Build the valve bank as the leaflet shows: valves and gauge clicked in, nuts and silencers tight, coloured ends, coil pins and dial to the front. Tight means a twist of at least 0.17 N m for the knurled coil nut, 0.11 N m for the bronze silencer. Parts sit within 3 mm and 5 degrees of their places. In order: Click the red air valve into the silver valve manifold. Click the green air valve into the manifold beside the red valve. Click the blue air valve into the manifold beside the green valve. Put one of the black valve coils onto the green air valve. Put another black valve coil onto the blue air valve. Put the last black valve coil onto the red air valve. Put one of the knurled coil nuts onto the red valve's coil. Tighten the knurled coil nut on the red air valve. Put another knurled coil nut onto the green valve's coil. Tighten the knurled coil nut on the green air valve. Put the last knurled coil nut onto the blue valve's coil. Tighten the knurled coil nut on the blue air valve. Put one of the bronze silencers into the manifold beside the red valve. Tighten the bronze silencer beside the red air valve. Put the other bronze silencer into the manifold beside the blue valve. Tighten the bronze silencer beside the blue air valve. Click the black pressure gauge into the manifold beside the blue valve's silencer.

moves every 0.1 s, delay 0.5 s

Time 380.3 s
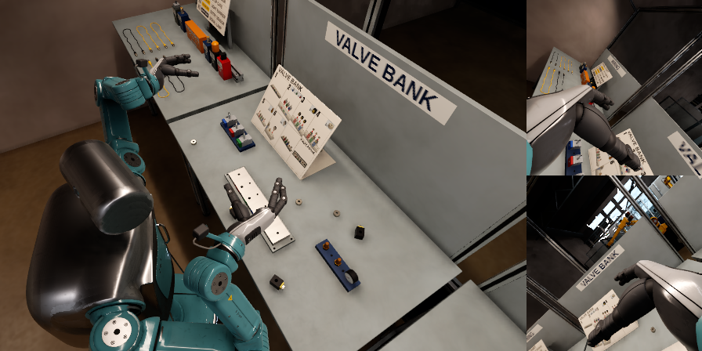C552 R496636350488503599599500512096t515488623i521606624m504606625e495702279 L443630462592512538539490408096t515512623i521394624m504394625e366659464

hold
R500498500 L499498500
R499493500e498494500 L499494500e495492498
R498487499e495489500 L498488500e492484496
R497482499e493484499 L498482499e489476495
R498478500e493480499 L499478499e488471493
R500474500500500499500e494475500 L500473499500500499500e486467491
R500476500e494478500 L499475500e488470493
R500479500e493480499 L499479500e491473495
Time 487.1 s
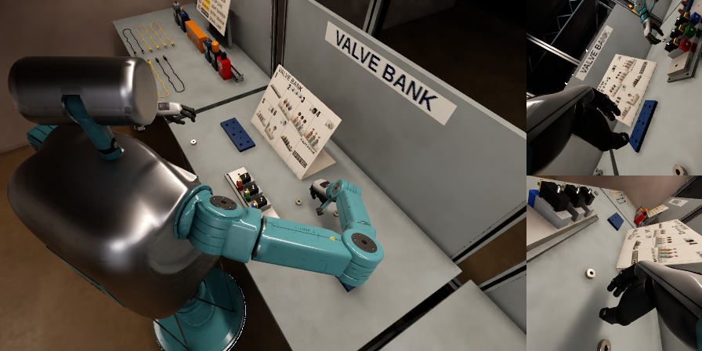C552 R559731399505600502463500593033t515523625i524571626m506571626e551653316 L423702479541584535410544499034t515478624i524429625m507428626e330681416

hold
R500504500
R501509500
R501513500
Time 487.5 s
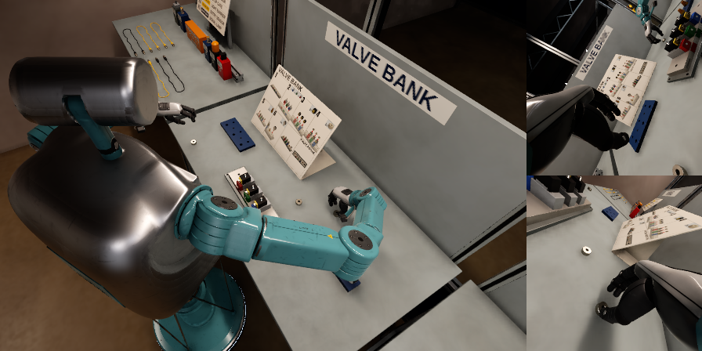C552 R571734395500600501465499594032t515523625i524570626m506571626e550655319 L423702479541584535410544499034t515478624i524429625m507428626e330681416

R500514500500500499500t500504500i500496500m500497500
R500511500t500506500i500493500m500494500
R500507500t500506500
Rt500506500i500493500m500494500
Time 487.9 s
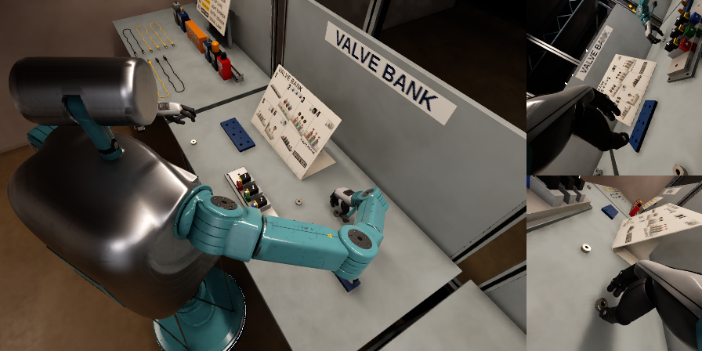C552 R572735395500600500465500594032t515523625i524570626m506571626e550656320 L423702479541584535410544499034t515478624i524429625m507428626e330681416

R500501500t500505500i500493500m500494500
Rt500500499i500498499m500494499
R500501500t500503499i499496499m500499499
Rt501508498i499495499m500498499
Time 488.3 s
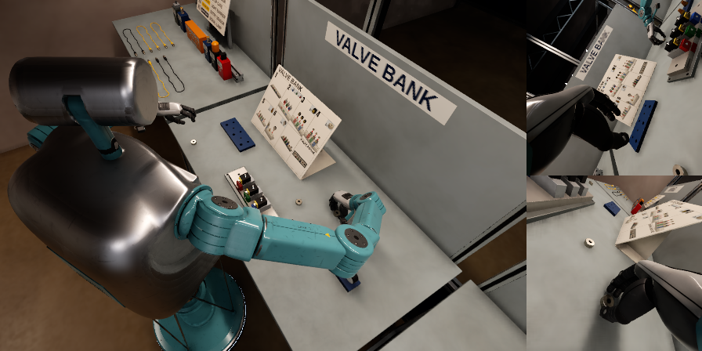C552 R572740395500600500465500594024t515527625i524566626m506567626e549659322 L423702479541584535410544499034t515478624i524429625m507428626e330681416

Rt501513497i499494499m500498499
Ri499494498m500497499
Rm500496498
R499500500i499493498
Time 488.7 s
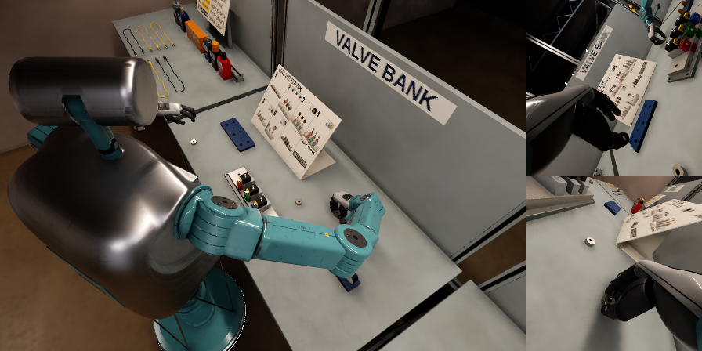C552 R572741395501600500465500594019t515528625i525562627m506562626e549659322 L423702479541584535410544499034t515478624i524429625m507428626e330681416

R496495501500499500500
R491489503500498500500
R480487507500493500500
R468488511499487500500
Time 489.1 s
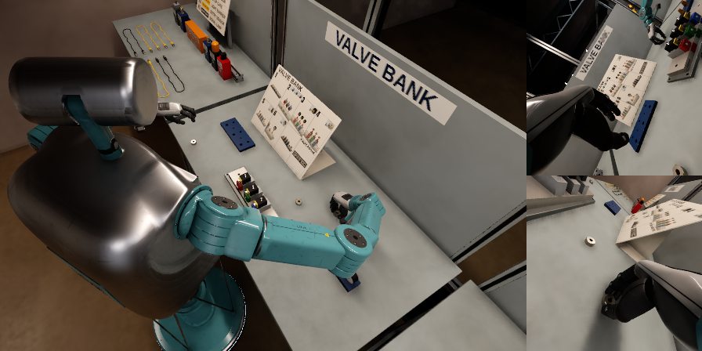C552 R572741395501600500465500594018t515530625i524561626m506562625e549659322 L423702479541584535410544499034t515478624i524429625m507428626e330681416

R461488514500484500500
R460487514500482501500
R459487514500482501500e502495512
R459486514500482500500
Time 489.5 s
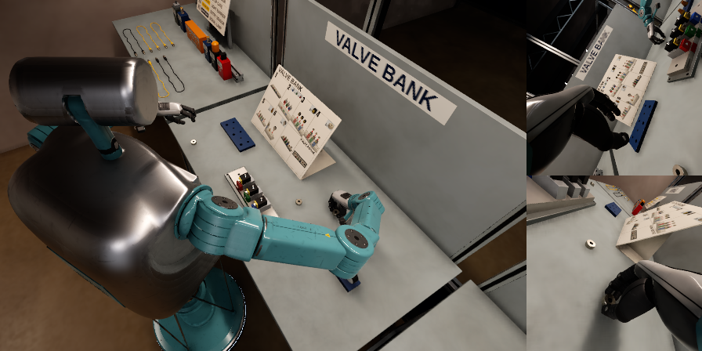C552 R569738396501600500463500593017t515530625i525561626m506562625e550657320 L423702479541584535410544499034t515478624i524429625m507428626e330681416

R460484514500482500500
R460484513499481501500
R461484514500481501500
R461484514500482500500
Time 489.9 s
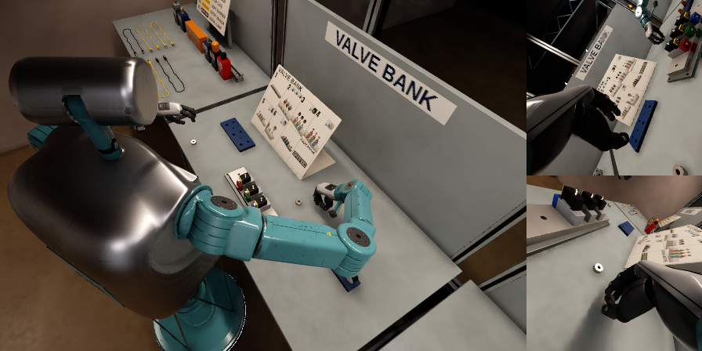C552 R555734401501600500444501583017t515530625i525561626m506562625e550656321 L423702479541584535410544499034t515478624i524429625m507428626e330681416

R461483513500482500500
R460483513500482501500t502512497i498493498
R461483514500482501500e495497528
R461483514499482500500
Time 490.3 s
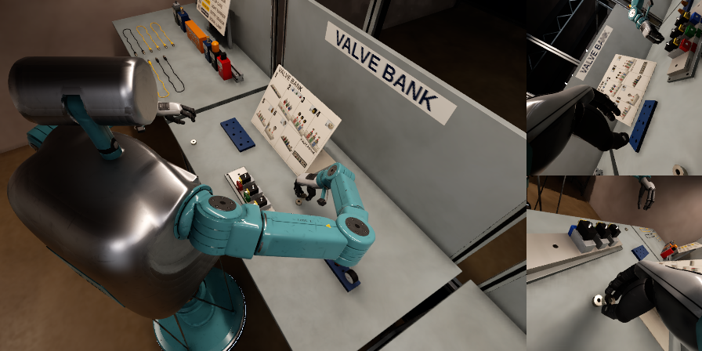C552 R535726407501600500422501562017t515530625i525561626m506562625e550655329 L423702479541584535410544499034t515478624i524429625m507428626e330681416

R461483513500482500500
R460484513500482500500
R460484514500482500500
R460485514499482501500t502512497
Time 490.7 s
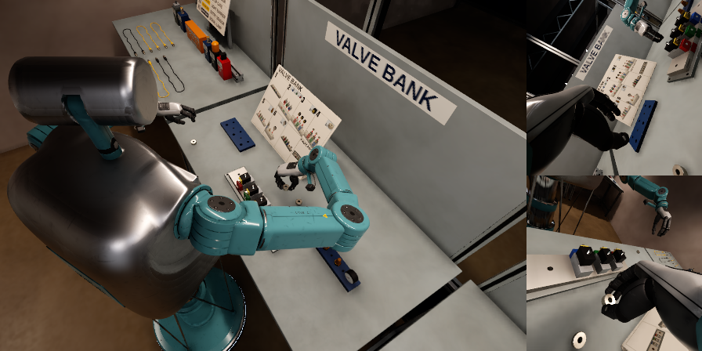C552 R520720412501600500409501542017t515530625i525561626m506562625e549655336 L423702479541584535410544499034t515478624i524429625m507428626e330681416

R460488514500482501500
R462493512500483500500i498492497e480497534
R476506508500487500500
R490517503500492500500
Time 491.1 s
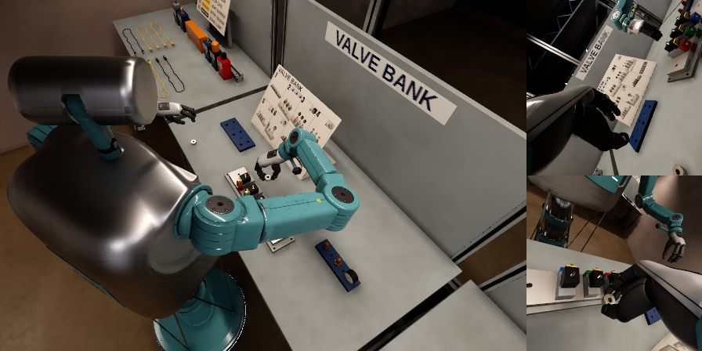C552 R501712418501600500401501513017t515530625i524561626m506562625e544654353 L423702479541584535410544499034t515478624i524429625m507428626e330681416

R498517500t502513497
R501510500500499500500
R501504500
hold
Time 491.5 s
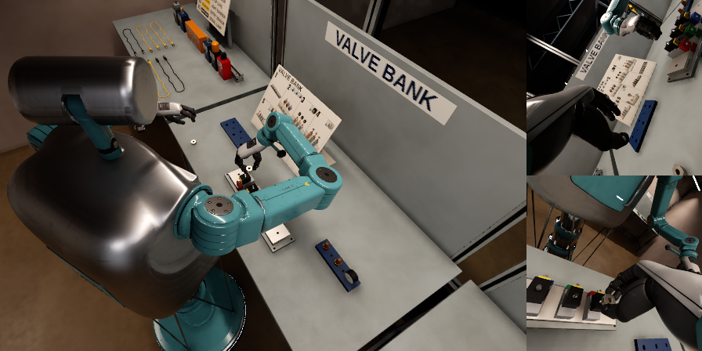C552 R485708423501600500401501487017t515530625i524561626m506562625e535654367 L423702479541584535410544499034t515478624i524429625m507428626e330681416

R500500500
hold
hold
Re497508498
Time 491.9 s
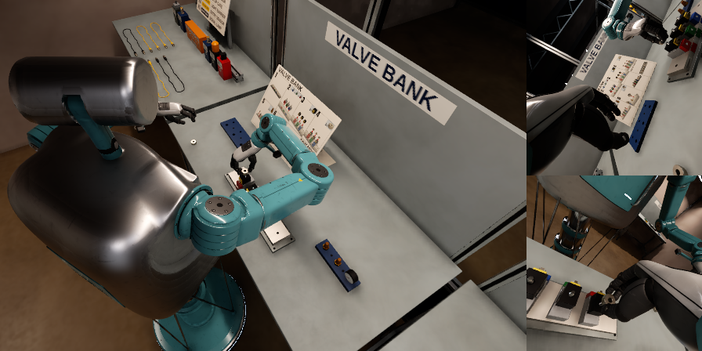C552 R484714424500600499402500482017t515530625i524562626m506562625e533656368 L423702479541584535410544499034t515478624i524429625m507428626e330681416

Re494517496
Re492522496
Re490522496
Re489521496
Re488520497
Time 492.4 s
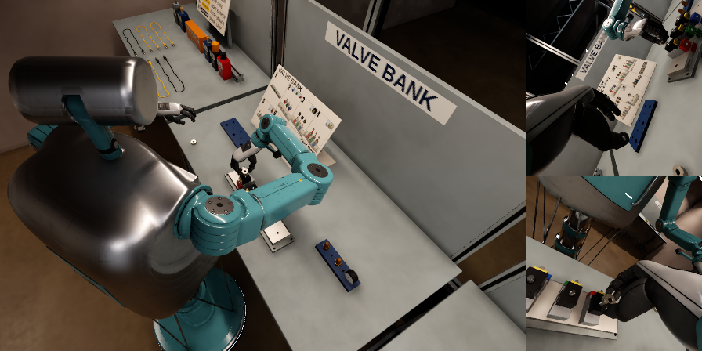C552 R484714424501600500402501482017t515530625i524562626m506562625e534656368 L423702479541584535410544499034t515478624i524429625m507428626e330681416

Re491515498
hold
hold
hold
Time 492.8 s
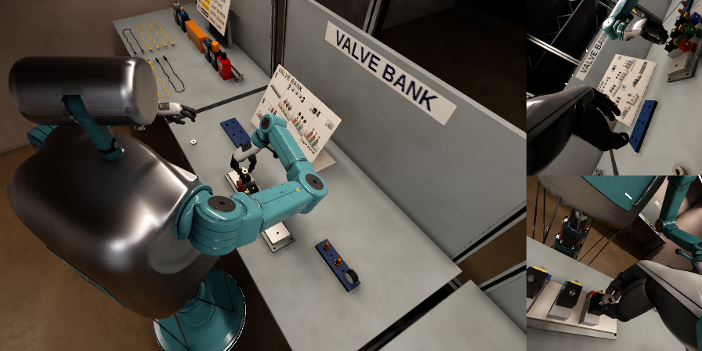C552 R484714424500600500402500482017t515530625i524562626m506562625e529666365 L423702479541584535410544499034t515478624i524429625m507428626e330681416

R500500500
R500502499
R500504498501500500500t501513496
R500505499
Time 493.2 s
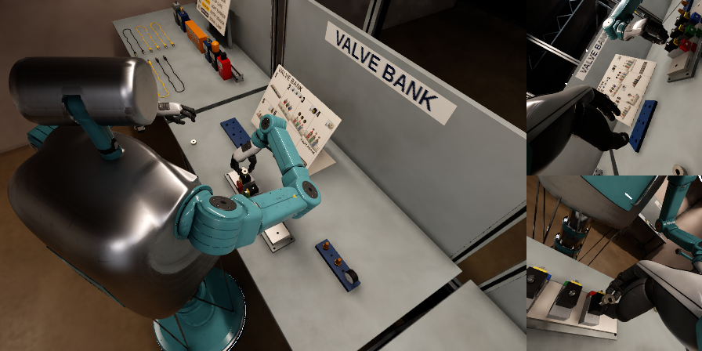C552 R484714424500600499402500482017t515530625i524562626m506562625e527670365 L423702479541584535410544499034t515478624i524429625m507428626e330681416

R500505500
R500505500
R500504500
R500503500
R500503500
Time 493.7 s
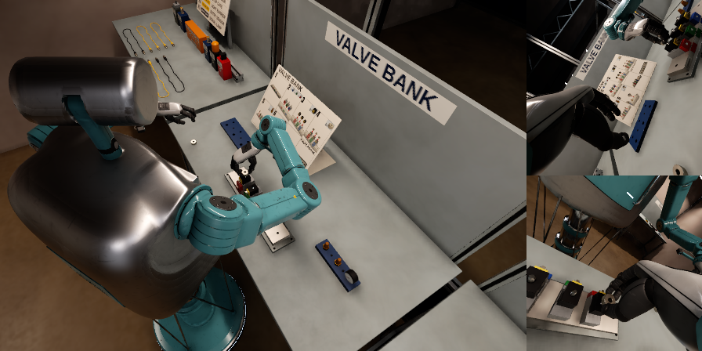C552 R484716423501600500402501482017t515530625i524562626m506562625e527671364 L423702479541584535410544499034t515478624i524429625m507428626e330681416

hold
hold
R500500500500521500500
R500500500500542500500
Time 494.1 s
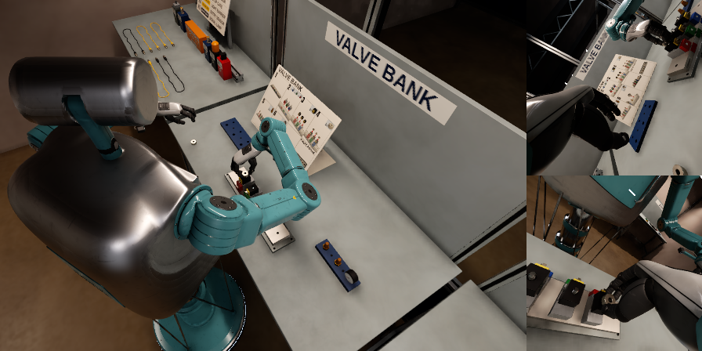C552 R484717423500600500402501482017t515530625i524562626m506562625e527672364 L423702479541584535410544499034t515478624i524429625m507428626e330681416

R500500500501550500500
R500500500501551500500
R500500500500551501500
R500500500500551501500
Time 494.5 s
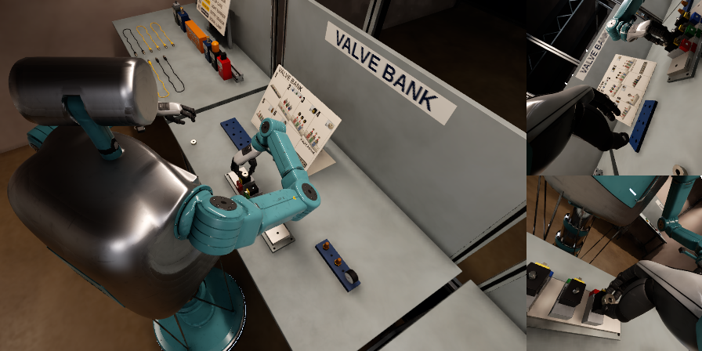C552 R484718423501600500401501485017t515530625i524562626m506562625e526672364 L423702479541584535410544499034t515478624i524429625m507428626e330681416

R500500500501551501500e487521479
R500500501501552500500
R500500501500552500500
R500500501500551500500
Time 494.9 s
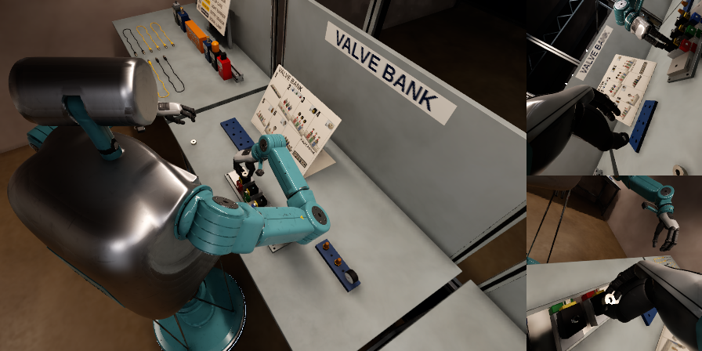C552 R484718423501600500417501555017t515530624i524562626m506562625e532677349 L423702478541584535410544499034t515478624i524429625m507428626e330681416

R500500501500551500500
R500500501500548500500t501510498i499494499m500497500
R500499501500531499500t500503500i500498500m500499500
R500498501500508499500t501500500i500501500m500501500
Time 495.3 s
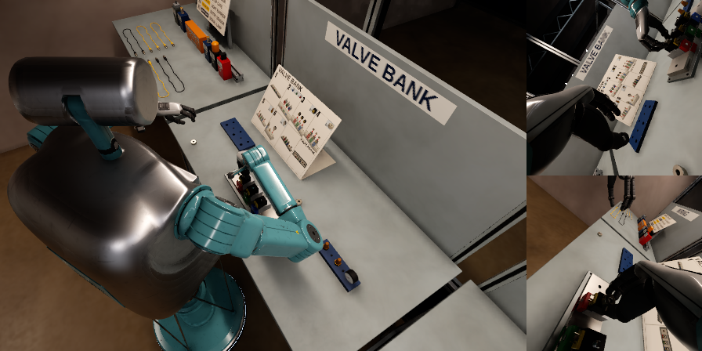C552 R484718423501600500477500597017t514530624i524562626m506562625e528685340 L423702478541584535410544499034t515478624i524429625m507428626e330681416

R500498501499481499500t501499499i500502499m500501499
R500499501499460499500t501499499i500503499m500502499
R500500500499451500500t500499500i500503500m500503500
R500500500500449500500t500496500i500507500m500506500
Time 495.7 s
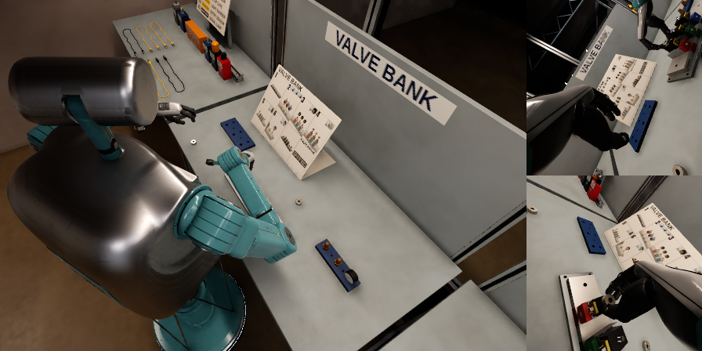C552 R484718423500600501548500588018t513529625i524561626m506563626e509696343 L423702479541584535410544499034t515478624i524429625m507428626e330681416

R501500500500448500500t500496500
R501500500499448501500t501505500i500496500m500497500
R501500500499448501500t501507500i500495500m500496500
R501500500499449501500i500494500
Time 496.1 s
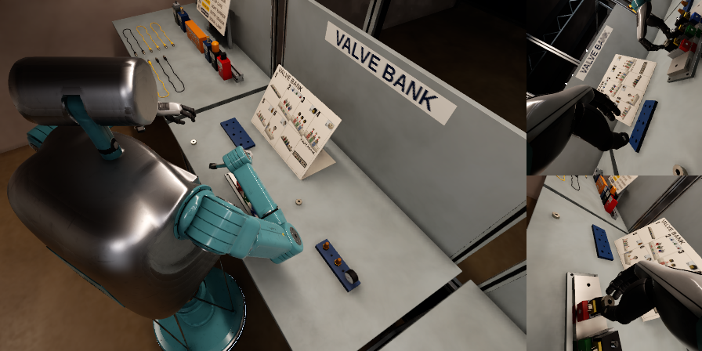C552 R484717424501600500512500599022t515527624i524563625m506564625e516693342 L423702479541584535410544499034t515478624i524429625m507428626e330681416

R500500501499449501500t500501500i500494500m500495500
R499500501500448501500i500499499
R500500501500447501500i499499499m500496500
R500499500499455500500m500495500
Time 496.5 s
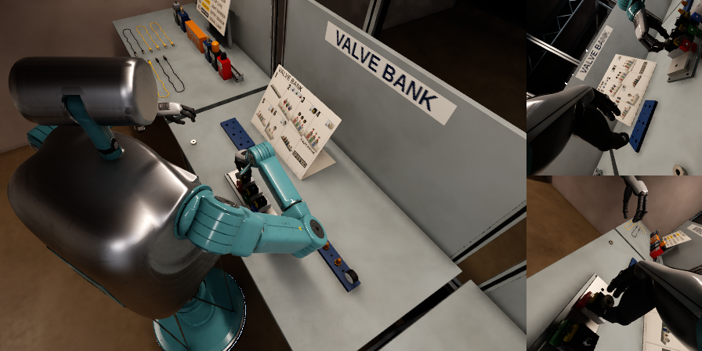C552 R484717423501600500441501581026t515526625i524566626m506567625e530682342 L423702479541584535410544499034t515478624i524429625m507428626e330681416

R500499500499490500500t500505499i499496500m500500499
R500500499500528500500t500509498i499493499m500499499
R501500499500548500500t501512497i499493499m500498499
R500500499500552500500t502512497i499493498m500497499
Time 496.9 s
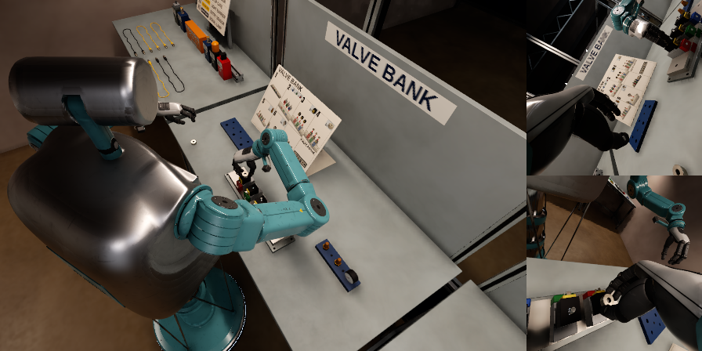C552 R484717424501600501402501519020t516527625i525563626m506561625e532674353 L423702479541584535410544499034t515478624i524429625m507428626e330681416

R500500500500552501500t504511497m500496498
R499500499501551501500
R498500499501551501500t505511497e488521479
R498500500501552501500
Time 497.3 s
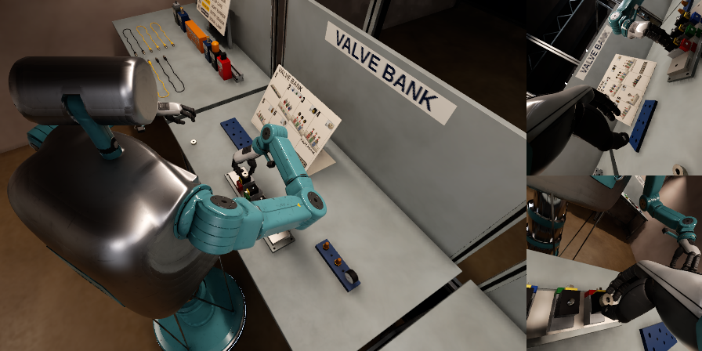C552 R484717424501600500402501520018t513529625i524563626m506560625e530673358 L423702479541584535410544499034t515478624i524429625m507428626e330681416

R498500500501552500500
R497499500501552500500
R497499501501552500500
R497499501501549501500t504509498i499495498m500498499
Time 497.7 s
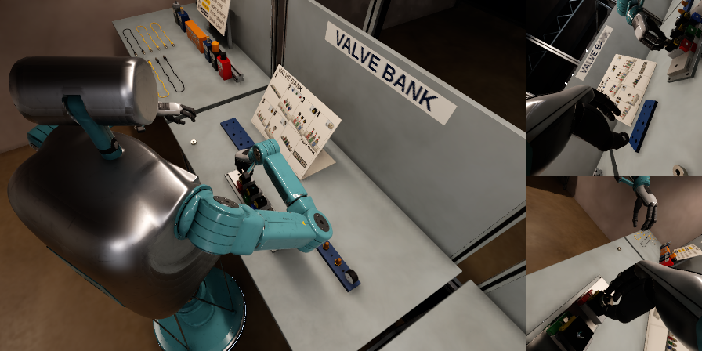C552 R484717424501600500442501582016t513530624i524562626m506560624e533678344 L423702479541584535410544499034t515478624i524429625m507428626e330681416

R498499501501531500500t501503500i500498500m500499500
Rt500499500i500501500m500501500
R498500501500501500500t500499500i500501500m500501500
Rt501498500i500502500m500502500
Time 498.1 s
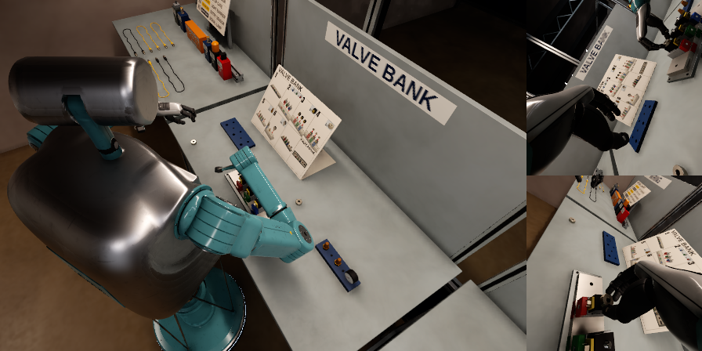C552 R485717423501600500524500597017t513529624i524562626m506559624e518692342 L423702478541584535410544499034t515478624i524429625m507428626e330681416

R499500500t501498500i500503500m500503500
Rt501495500i500507500m500507500
Rt502496499i500505499m500508500
R500500500500492500500t502498500
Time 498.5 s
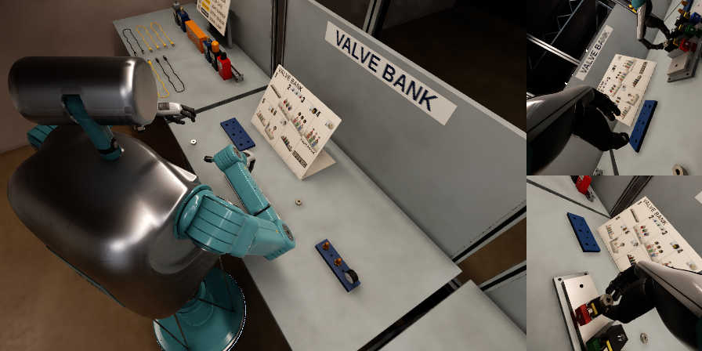C552 R484717424500600500549499587019t512528625i524563626m506561624e511695345 L423702479541584535410544499034t515478624i524429625m507428626e330681416

R500500500500473500500m500502501
R500500500500457500500
R501500500500450500500
R501499500500449500500t500501500
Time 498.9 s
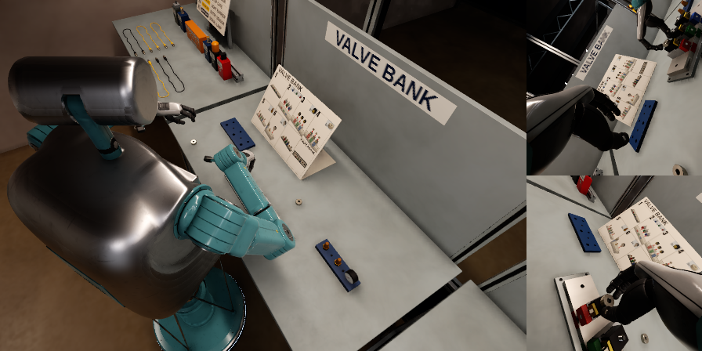C552 R484717424500600500548500588027t513525625i524568626m506565624e511695345 L423702479541584535410544499034t515478624i524429625m507428626e330681416

R500500500500449500500
R500500500500449501500t500505500i499497501m500495500
R501499501499449501500t500506500i499496500
R501499501499449501500i500495500m500495500
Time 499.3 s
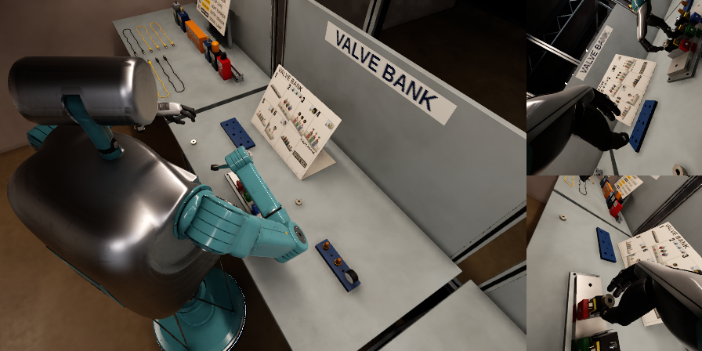C552 R484717424501600500506500600031t515524624i524569625m506569625e519691341 L423702479541584535410544499034t515478624i524429625m507428626e330681416

R500499501500449501500t500505500i500494500m500494500
R500499501500449501500t500504500m500499500
R500500500500449500500t500501500i499500500m500499500
R500500500500464500500t500506498i499499499m500499499
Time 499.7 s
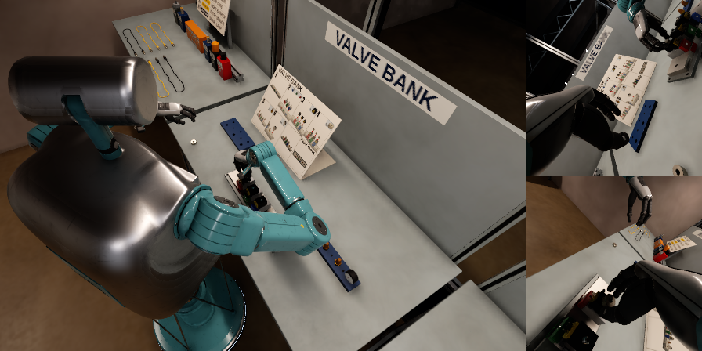C552 R484717423501600500429501571025t515527625i524567626m506566626e533677345 L423702479541584535410544499034t515478624i524429625m507428626e330681416

R500500500500503500500t501509497i499496498m500496498
R500500500500536500500
R500499499500550500500t500507498i500497499m500497499
R500499500500552500500t501508498i500497499
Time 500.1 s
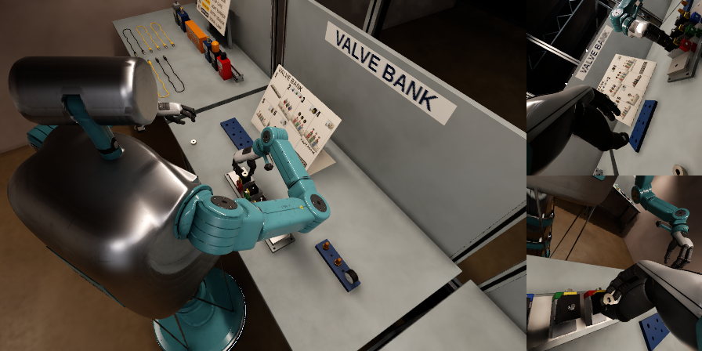C552 R484717424500600501400500503020t515529625i524564626m506563626e530671359 L423702479541584535410544499034t515478624i524429625m507428626e330681416

R500500501501551500500t501509498i500496499m500496499
R499500500501551500500t501510497m500495498
R499499500501551501500e487522482
R499499500501551501500t502510497i499496499
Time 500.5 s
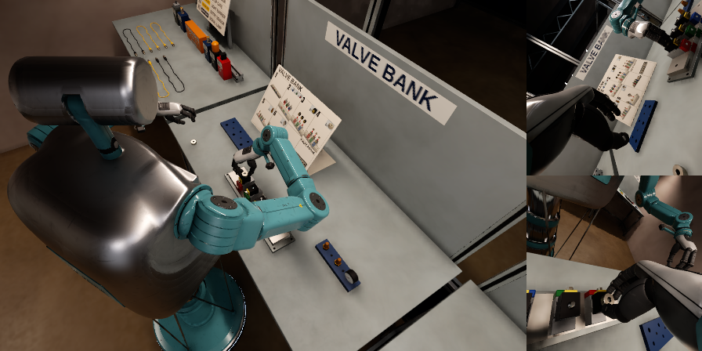C552 R484717423501600500406501535018t515530624i524564625m506563625e533673352 L423702478541584535410544499034t515478624i524429625m507428626e330681416

R499499501501552500500
R499499501500552500500
R499499501500552500500
R500499500501544500500t501506499i499498500m500497499
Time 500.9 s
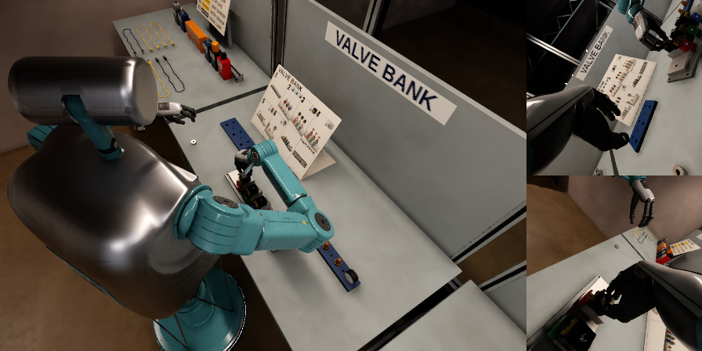C552 R484717423501600500456501590018t514530624i524564625m507563625e532680342 L423702479541584535410544499034t515478624i524429625m507428626e330681416

R500500500500524499500t500501500i500499500m500499500
R500501500499499499500t500499500i500501500m500501500
R500501500499473499500t500499500i500502500m500502500
R500501499500457500500t500498500i500503500m500503500
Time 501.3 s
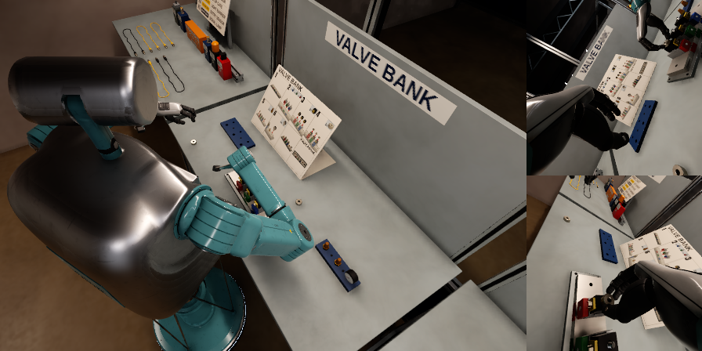C552 R484717423500600500530500595018t514530624i524564625m507562625e518691343 L423702478541584535410544499034t515478624i524429625m507428626e330681416

R500501499500450500500t500498500i500503500m500503500e541474488
R500500500500448500500t500497500i500503500m500504500
R500500500499448500500m500504500
R500500500499449501500t501506500i500495500m500495500
